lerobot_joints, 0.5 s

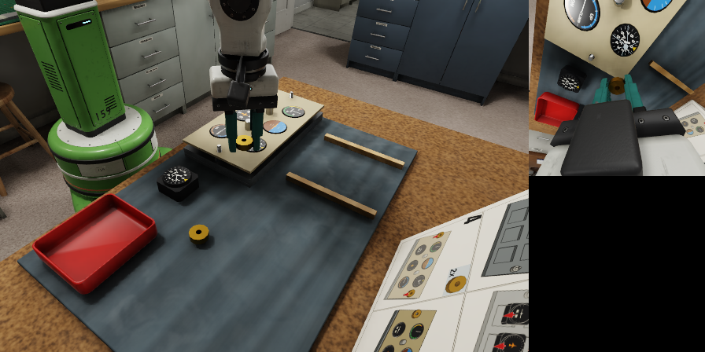R joints 76 75 -97 100 74 -86 -104, 790 -286 98, 0 0 -100, 77 64 0, 28. Torso joints 476. Camera 1037 -670 421, -35 66 -66, 87 50 4
{"j1.pos": 76.2, "j2.pos": 74.7, "j3.pos": -96.8, "j4.pos": 100.3, "j5.pos": 74.0, "j6.pos": -86.2, "j7.pos": -103.9, "grip.pos": 30, "t1.pos": 475.6}

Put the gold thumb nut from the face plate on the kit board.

{"j1.pos": 74.9, "j2.pos": 73.0, "j3.pos": -95.1, "j4.pos": 88.7, "j5.pos": 73.0, "j6.pos": -84.5, "j7.pos": -93.0, "grip.pos": 19, "t1.pos": 474.9}
